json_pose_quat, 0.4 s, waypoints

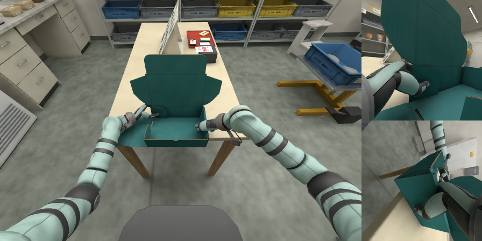R 488 -107 809, 42 -2 -91, 4 100 0, 9, tips 13 31 102, 18 52 104, 4 53 104. L 577 108 815, 4 -90 -43, -91 15 -40, 0, tips 19 -37 101, 17 -52 105, 2 -44 101. Base. Head 0 45. Camera 151 -2 1334, 59 0 -80, 0 -100 0
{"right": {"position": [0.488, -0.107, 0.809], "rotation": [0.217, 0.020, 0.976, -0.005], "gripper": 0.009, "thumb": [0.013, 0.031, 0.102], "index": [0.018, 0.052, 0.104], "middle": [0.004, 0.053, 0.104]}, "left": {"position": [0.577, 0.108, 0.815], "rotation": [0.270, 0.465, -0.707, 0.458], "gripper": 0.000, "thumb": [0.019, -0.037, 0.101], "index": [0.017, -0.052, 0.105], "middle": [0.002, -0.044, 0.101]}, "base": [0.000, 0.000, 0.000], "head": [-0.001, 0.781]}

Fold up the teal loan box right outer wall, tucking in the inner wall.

{"right": {"position": [0.494, -0.109, 0.809], "rotation": [0.216, 0.003, 0.976, -0.001], "gripper": 0.000, "thumb": [0.017, 0.060, 0.085], "index": [0.017, 0.037, 0.098], "middle": [0.004, 0.044, 0.100]}, "left": {"position": [0.576, 0.107, 0.810], "rotation": [0.271, 0.466, -0.708, 0.456], "thumb": [0.008, -0.059, 0.087], "index": [0.016, -0.025, 0.091], "middle": [0.004, -0.034, 0.095]}}
